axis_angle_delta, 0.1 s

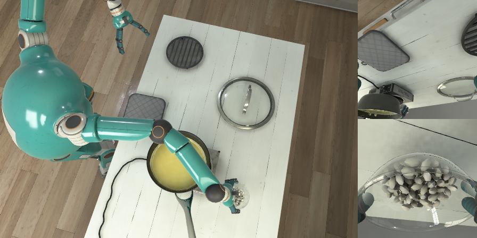R 500 -749 65, 43 -20 -88, 42 91 0, 101, tips 0 -60 146, 12 57 147, -12 60 147. L 447 59 225, 9 -53 -85, 98 18 0, 126, tips 0 75 146, 12 -74 147, -12 -74 147. Camera 222 -761 1386, 17 31 -93, 87 -50 -1

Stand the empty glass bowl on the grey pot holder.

right position: 0.0 -0.1 0.0; rotation: 0.48 0.88 0.01 0.1; gripper: 8.6; thumb: 0.0 2.0 0.2; index: 0.0 -1.9 0.1; middle: 0.0 -1.9 0.2
left position: 0.0 0.0 0.0; thumb: 0.0 0.0 0.0
